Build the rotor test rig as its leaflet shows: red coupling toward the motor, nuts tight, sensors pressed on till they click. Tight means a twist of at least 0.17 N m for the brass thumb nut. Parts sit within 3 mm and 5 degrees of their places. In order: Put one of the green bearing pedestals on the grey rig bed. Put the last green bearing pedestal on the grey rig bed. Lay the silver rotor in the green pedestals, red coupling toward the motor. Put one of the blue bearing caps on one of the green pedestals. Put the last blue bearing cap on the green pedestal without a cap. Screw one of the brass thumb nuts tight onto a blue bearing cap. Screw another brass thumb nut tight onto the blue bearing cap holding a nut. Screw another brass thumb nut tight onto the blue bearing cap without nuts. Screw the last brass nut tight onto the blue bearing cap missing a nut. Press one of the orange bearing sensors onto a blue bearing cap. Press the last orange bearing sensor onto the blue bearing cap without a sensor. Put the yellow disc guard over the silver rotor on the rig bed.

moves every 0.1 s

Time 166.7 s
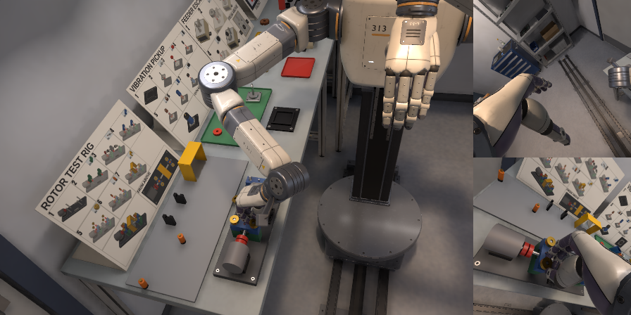C547 R472717391500600500412500548005t512534623i523562626m506546618r490542556l478542551e459649449 L545618381500600500530500595096t515512623i521394624m504394625r487393622l472396602e621614388

Ri497475488m500503502
R497499494t509521492i499481493
R497498495500498500500t503506498i502494498m500501500
R497495494500495500500t500499500i499501500
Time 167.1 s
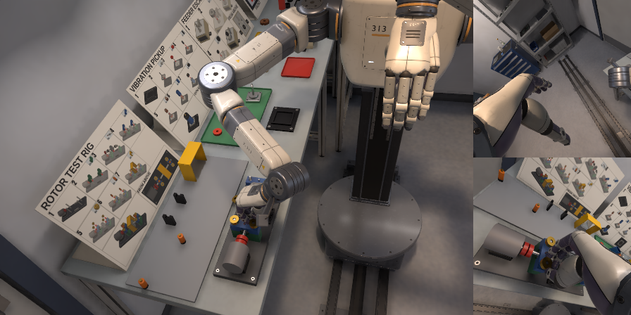C547 R472717391500600500412500547007t512533623i523563626m505547619r490542556l478542551e459649449 L545618381500600500530500595096t515512623i521394624m504394625r487393622l472396602e621614388

R497493494500486500500t500497500i500503500m500502499
R498492494499476501500t501496500i500505500m501507501
R497493495499467501500t503490501i500509499m501519504r500498503l500500503
R496495494499462501500t502492501i500508499m501524506r500498506l501498505
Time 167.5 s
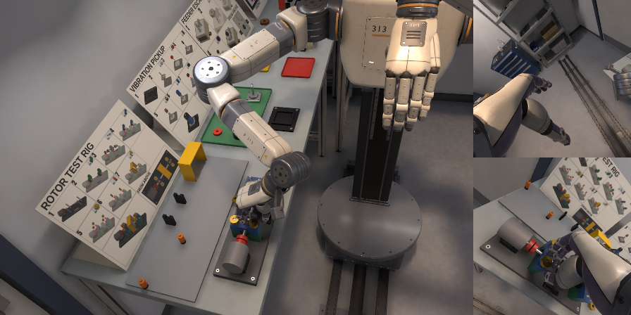C547 R472715390500600500401500515023t513525624i523571625m506557621r490541558l478542552e456647453 L545618381500600500530500595096t515512623i521394624m504394625r487393622l472396602e621614387

R494498493499459501500t502495501i501506499m502530507l501497506e484488524
R499505498500462500500i501499500m500511503r500500502l500499503e486491523
R500503500500476500500i501496501m500500501r500500502l500500502
Ri500496500r500499503l500500502
